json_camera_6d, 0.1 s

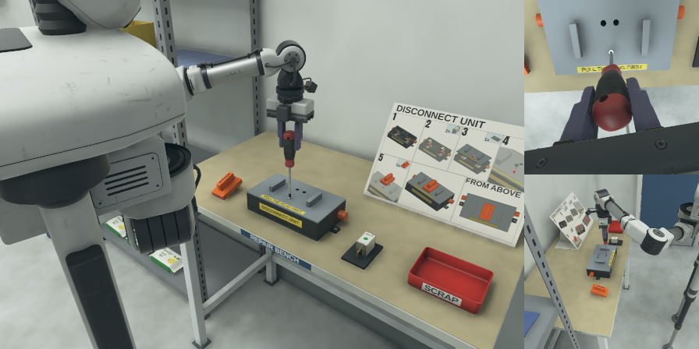R 73 -81 1003, 3 88 48, 86 22 -45, 33. Base. Camera 649, -3 -88 -48
{"arm": {"position": [0.073, -0.081, 1.003], "rotation": [0.503, -0.430, 0.750, 0.864, 0.218, -0.454], "gripper": 0.033}, "base": [0.000, 0.000, 0.000]}

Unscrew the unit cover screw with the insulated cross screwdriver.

{"arm": {"position": [0.074, -0.079, 1.005], "rotation": [0.033, -0.481, 0.876, 0.999, -0.010, -0.043], "gripper": 0.024}, "base": [0.000, 0.000, 0.000]}
